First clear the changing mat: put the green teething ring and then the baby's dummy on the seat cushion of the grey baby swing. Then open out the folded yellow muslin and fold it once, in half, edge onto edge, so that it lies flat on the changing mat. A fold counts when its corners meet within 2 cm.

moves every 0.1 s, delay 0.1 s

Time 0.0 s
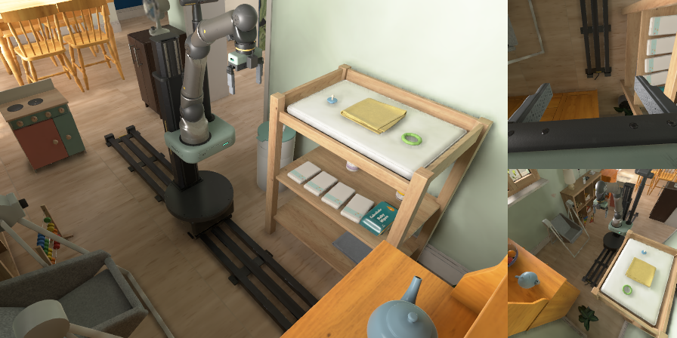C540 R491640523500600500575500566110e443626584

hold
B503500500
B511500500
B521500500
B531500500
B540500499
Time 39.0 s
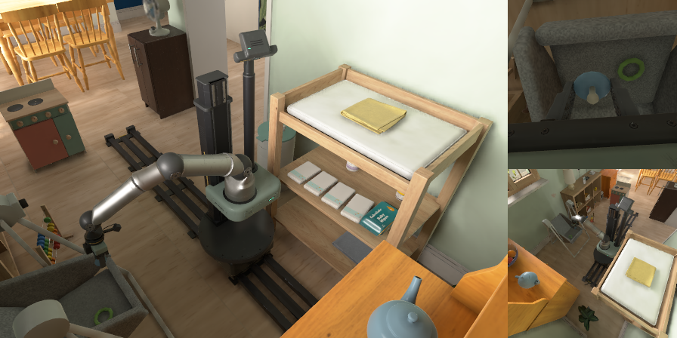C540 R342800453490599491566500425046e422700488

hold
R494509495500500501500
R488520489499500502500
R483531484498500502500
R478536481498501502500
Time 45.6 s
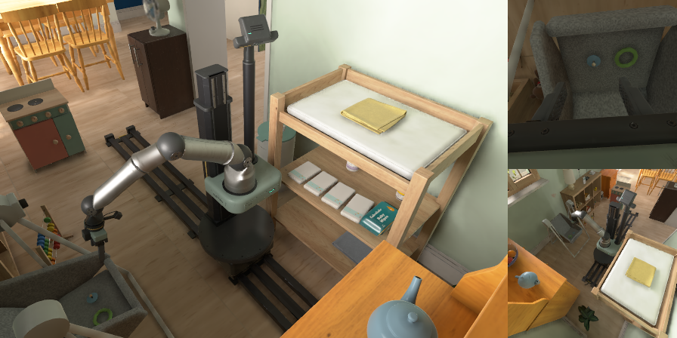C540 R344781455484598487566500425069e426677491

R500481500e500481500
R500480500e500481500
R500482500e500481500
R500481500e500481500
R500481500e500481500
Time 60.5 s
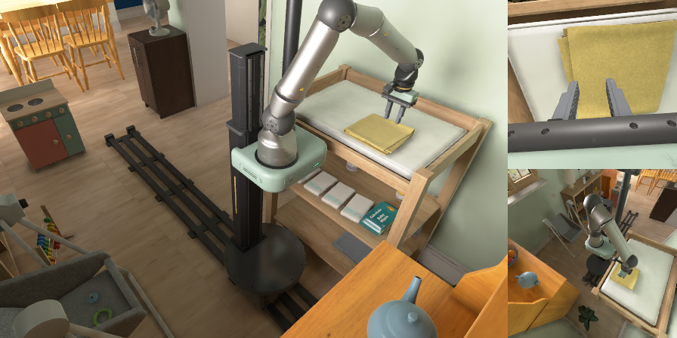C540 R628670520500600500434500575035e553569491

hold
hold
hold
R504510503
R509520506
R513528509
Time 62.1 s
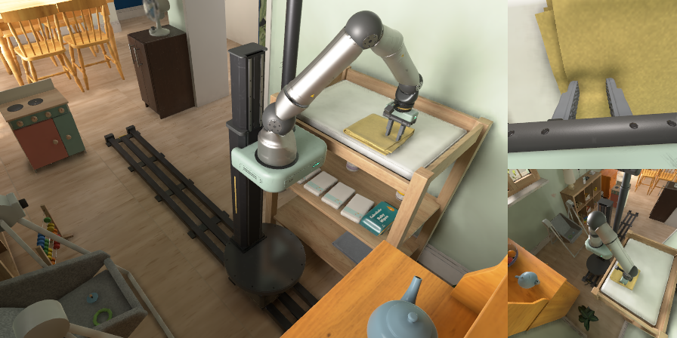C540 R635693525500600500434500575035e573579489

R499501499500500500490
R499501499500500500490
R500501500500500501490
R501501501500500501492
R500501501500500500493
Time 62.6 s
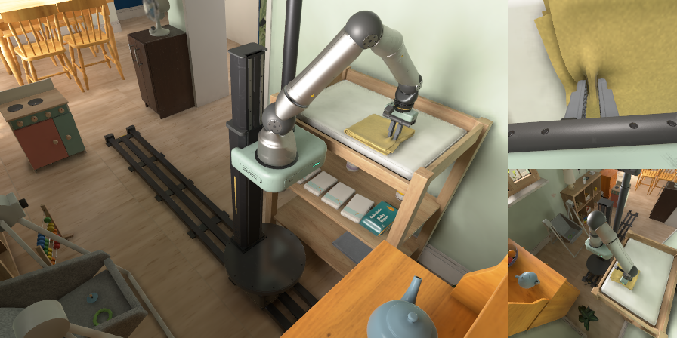C540 R635693525500600500434500575009e573579489

R500500500
R500499500
R498493502
R496485504
R496480504
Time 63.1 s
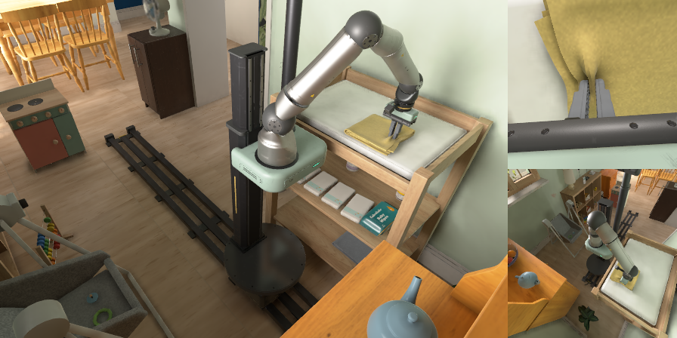C540 R634691525500600500434500575009e571578490

R496479504
R496481504
R497484504
R498492502
hold
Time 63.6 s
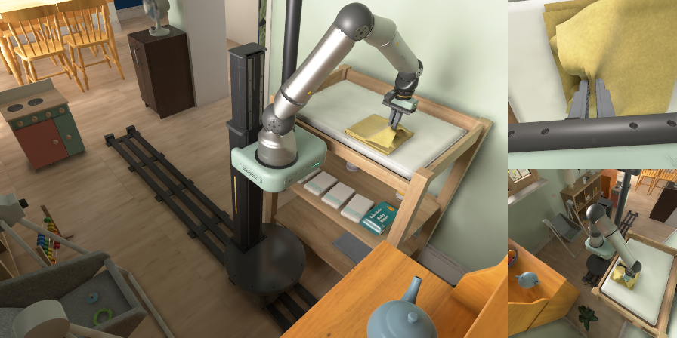C540 R633681528500600500434500575009e565574491

R500500500
hold
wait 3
R499499501
R493492507
R486483516
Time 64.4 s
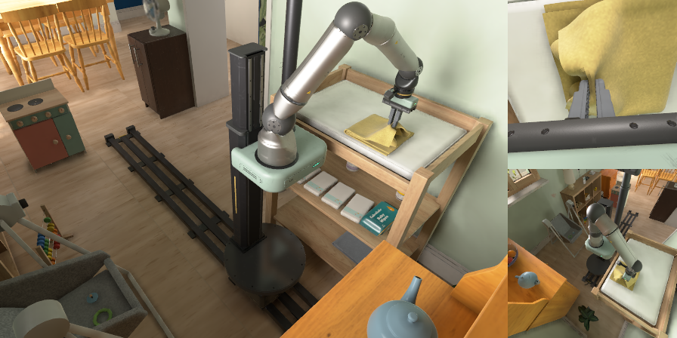C540 R631680529500600500434500575009e564573492

R480475524
R475473529
R471474532
R470478534
R469484536
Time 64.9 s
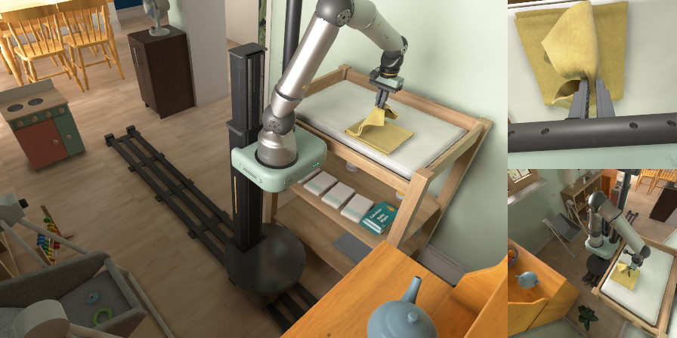C540 R617666545501600500434500575009e550567500

R468491537
R467499537
R467505537
R468512537
R470519535e514504508
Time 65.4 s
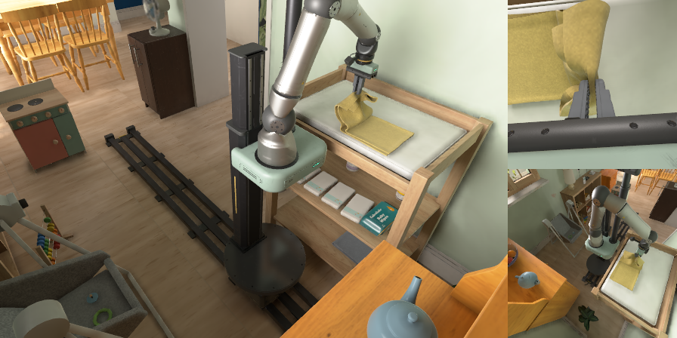C540 R599666566500600500434501575009e546566506

R473526532
R476529528
R481527522
R486523515
R490521510
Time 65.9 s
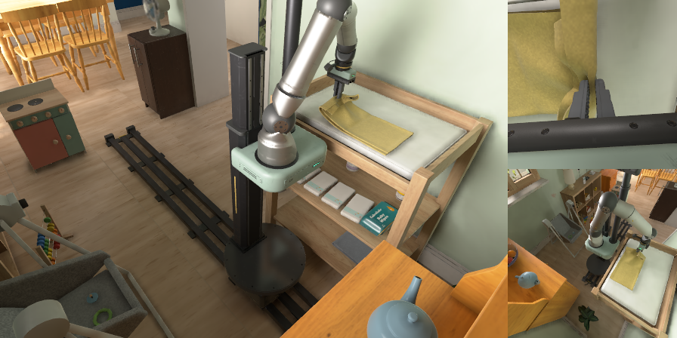C540 R587681580500600500434500575009e557570513

R492520509
R493519508
R494516507501500500532
R497510503
R501503499500500500540
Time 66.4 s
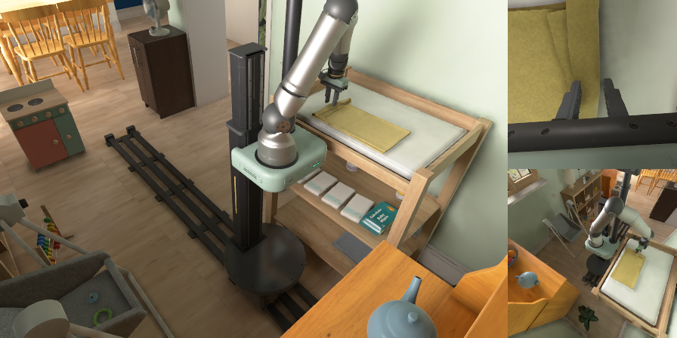C540 R583690584500600500434500576041e562573517

R502500498500500500539
R502500499500500500540
R501500498500500500531
R501500499500500500494
R499505501
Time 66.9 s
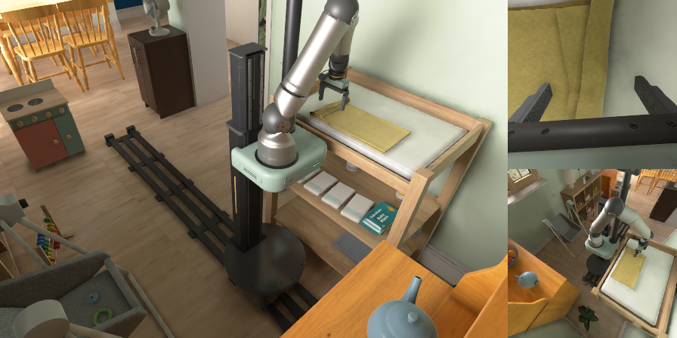C540 R584690583500600500434500576108e562573517

R497510504500500500475
R493507508
R490502512500500500482
R488500513
R488500513500500500481
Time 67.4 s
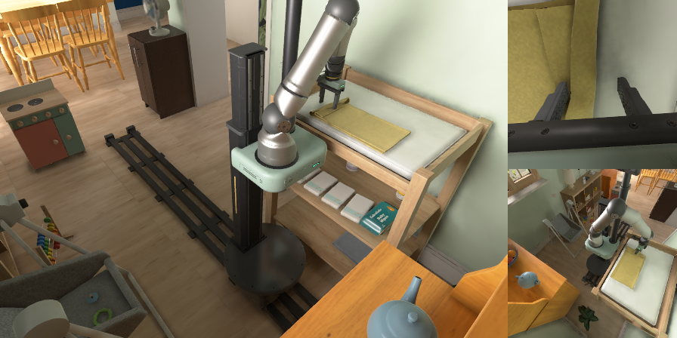C540 R580693588500600500434500575065e564575521

R488500514
R488500514500500500484
R489500513
R490500511
R494500507
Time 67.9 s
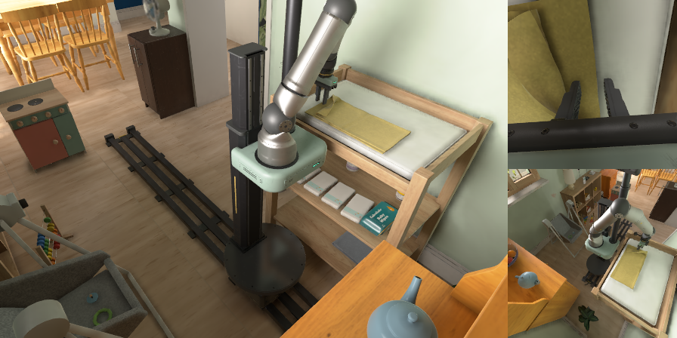C540 R574693595500600500434500576030e563576527

R498500502
hold
hold
hold
hold
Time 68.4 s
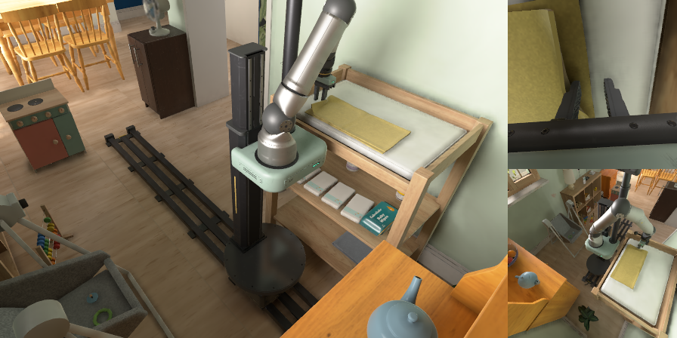C540 R573693596500600500434500576030e563576527

hold
hold
R500489499
R499478498500499500500
R497476496500497500500
R496481494500493500500
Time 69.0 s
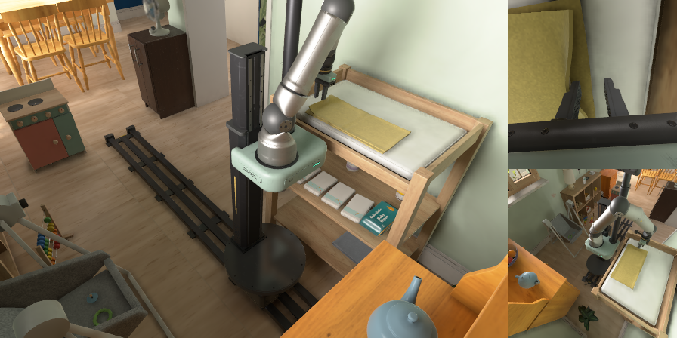C540 R573687595500600500433500575030e559573523

R496486492500486500500
R496491492500479500496
R496494493500475501500e502499489
R496495492500474500500e503499488
R495495490500474500500e499498489
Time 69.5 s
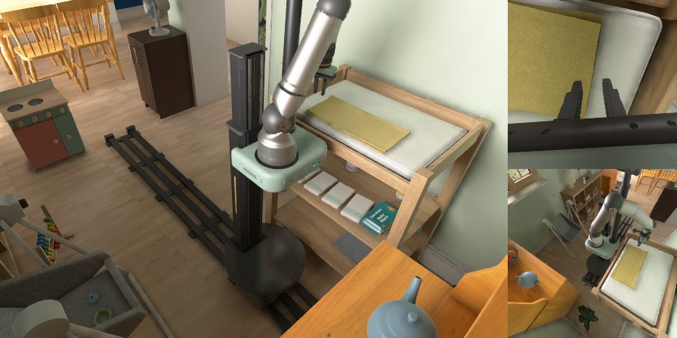C540 R570681591500600501412500547026e557571516

R493496490499474500494e497497489
R494497489499475500500
R494497489500475500500
R494496489500474500500
R494496489500474500500
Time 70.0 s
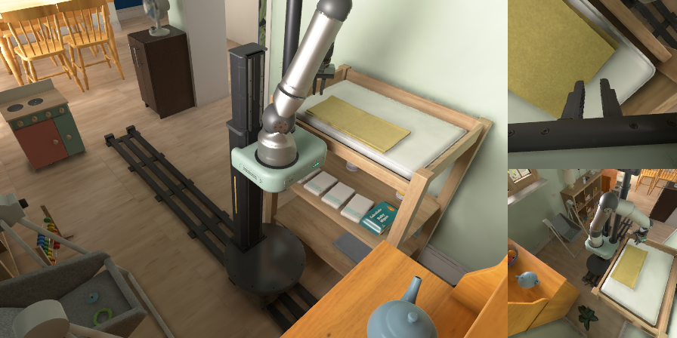C540 R567678585500600500400500498020e555569510

R494497489500476500500
R495497491500478500500
R496498493500483501500
R497499495500489501500
R498499497500494500500
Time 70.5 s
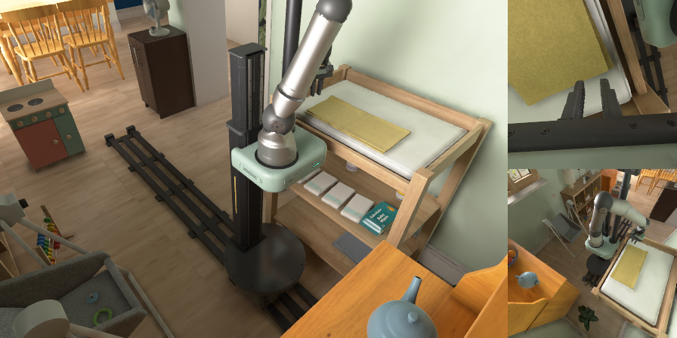C540 R564677580499600500409500459020e554569504

hold
hold
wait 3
R500500501
hold
hold
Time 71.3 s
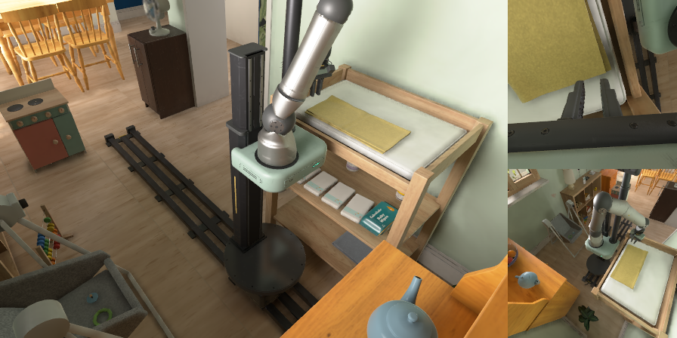C540 R564677580500600500410500456020e554569504

hold
R498507500499495500503
R495515499499491500500
R494520499500488500500
R493522499501485500500
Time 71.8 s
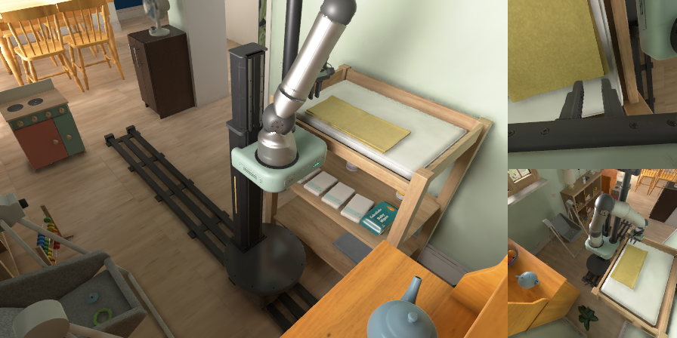C540 R562682579500600499416499445023e559571506

R495520500500488500500
R497516500500492499500
R498515499
R499515499500499500500
R499514501
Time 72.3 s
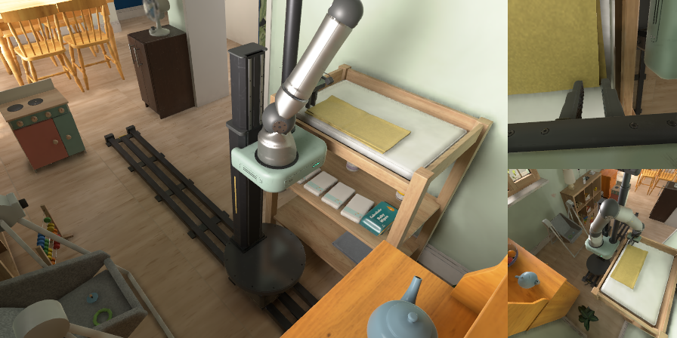C540 R560692579500600500425500434023e565574511

R499513501
R499508500
R500502500500500500490
R500500499500500500490
R501501498500500500490
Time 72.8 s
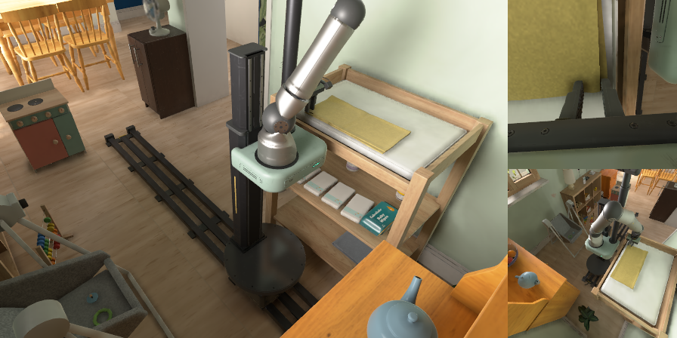C540 R560695579500600500425500434023e567575513

R500501499
hold
R500500501
R500500501500500500493
R500501500500500500493
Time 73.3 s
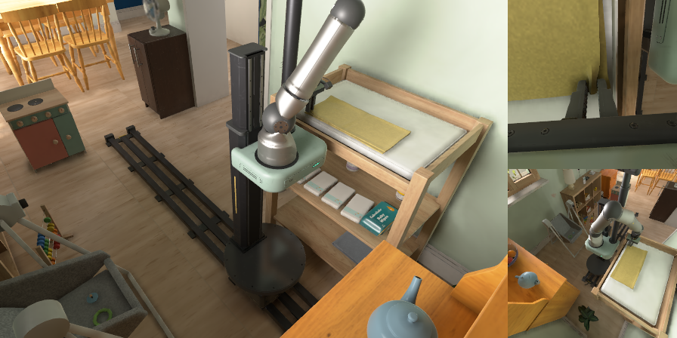C540 R560695579501600500425500434011e566575514

R500500500500500500494
R503494503
R507488506
R510484507e504501493
R510483508e504501493
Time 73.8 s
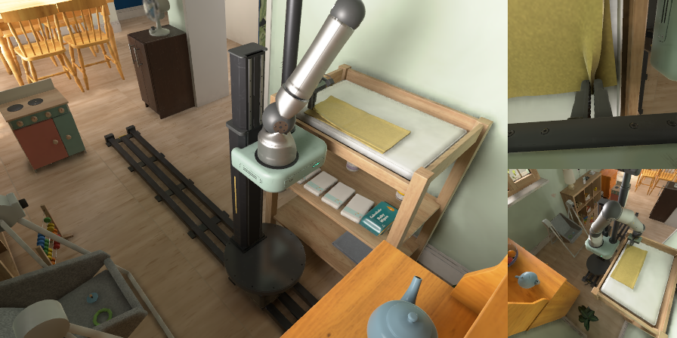C540 R563691581501600500425500434004e567575512

R509485508e501500495
R507488506
R504493503
hold
hold
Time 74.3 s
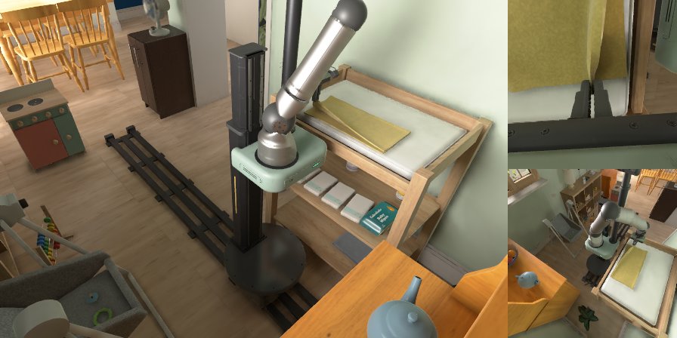C540 R566686584501600500425500434004e567575510

hold
R508494508
R517487516
R525483523
R530481528
R534484531
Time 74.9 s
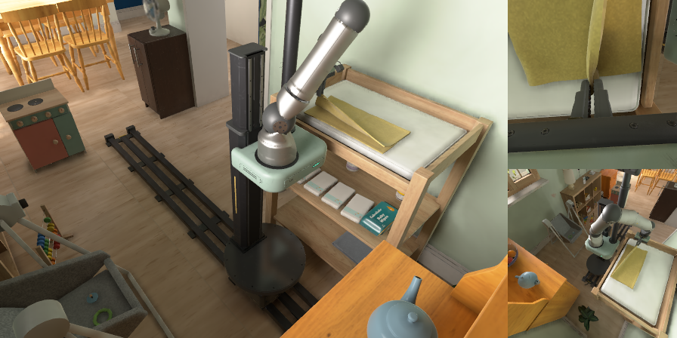C540 R575679592500600500425500434004e572579513

R535487532
R536492532500500500500
R537496533
R537500533
R536504533
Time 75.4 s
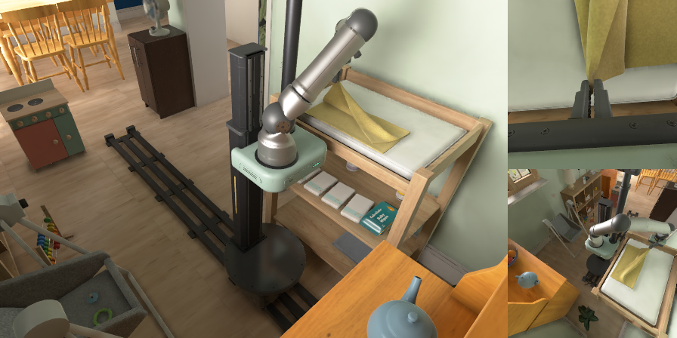C540 R595674610500600499425499434004e584591526

R535508532
R535512532
R534517531501500500500e514536530
R533521529e512538530
R528522524
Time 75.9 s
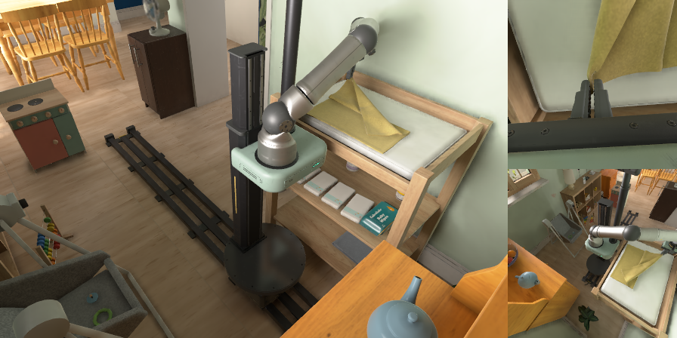C540 R614681627499600499425499434004e591610544

R520521520
R515519515
R513517511
R511516509
R508514508500500500528
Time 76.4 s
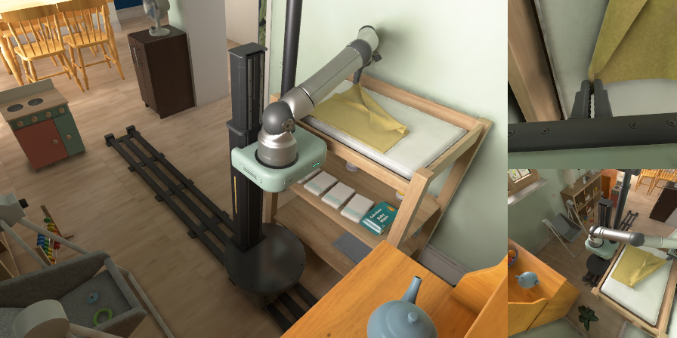C540 R625691636499600500425499434004e592623554

R505507505
hold
hold
hold
hold
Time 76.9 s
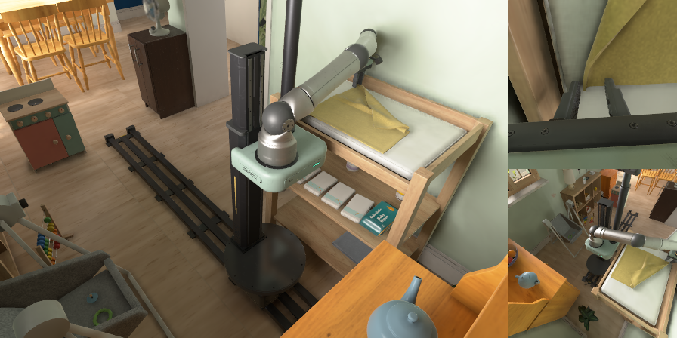C540 R626694638499600500425499434032e592625556

R500499500
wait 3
R500488499
R500475496500501500500
R501471487500503500500
R501474476500506500500
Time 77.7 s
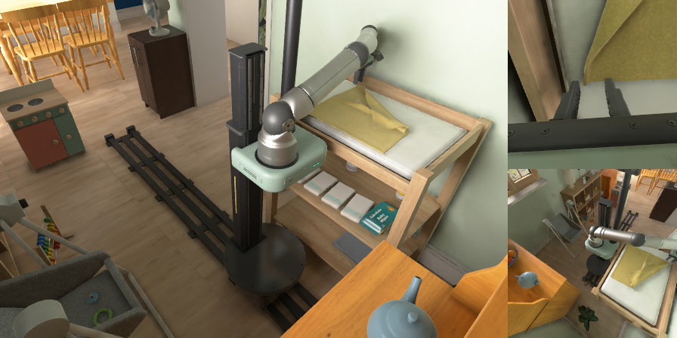C540 R626687637499600500424499435032e591620553

R503478460500509500500
R503483447500511500495e507464448
R503486442500513500500e503465445
R503486441500514500500e497466447
R503486441500513500500
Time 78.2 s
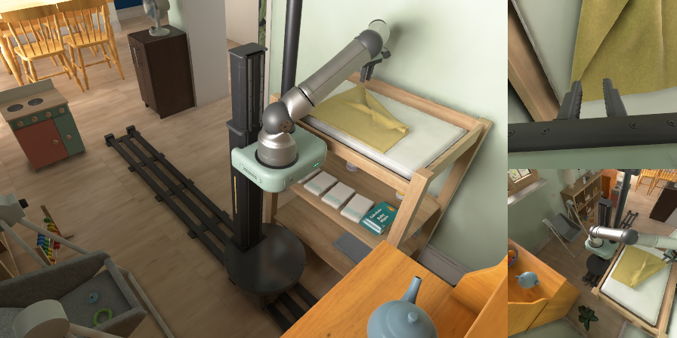C540 R628676611500600500412500452027e592600526

R504486441500513501493
R503486441500513501500
R503486441499513501500
R503486441499513500500
R504487441500513500500
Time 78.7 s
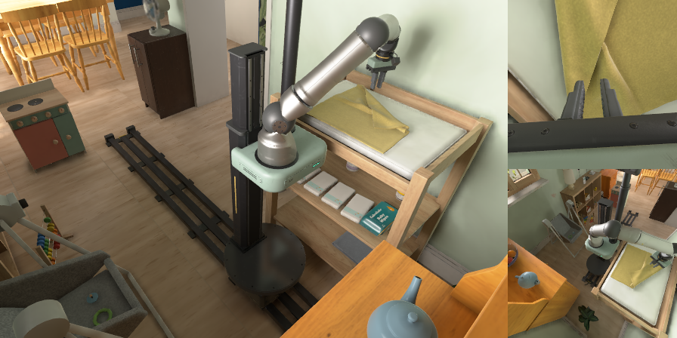C540 R629669578500600500403500476020e581584502

R503486443500513501500
R503487448500512501500
R502491460500509500500
R501494472499506500500e487494487
R501497486
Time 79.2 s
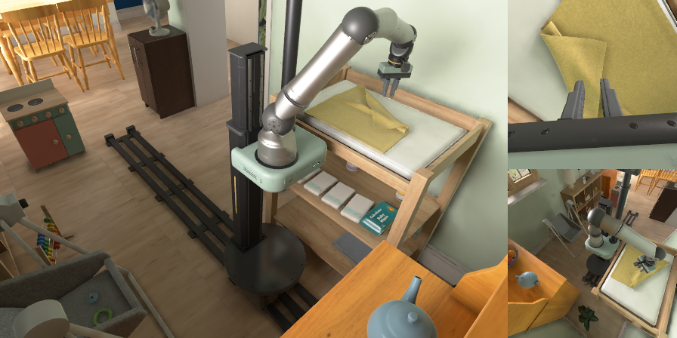C540 R631662550501600501400501497020e568576489

R501499495
hold
hold
R498513500500503500503
R494528501500506500500
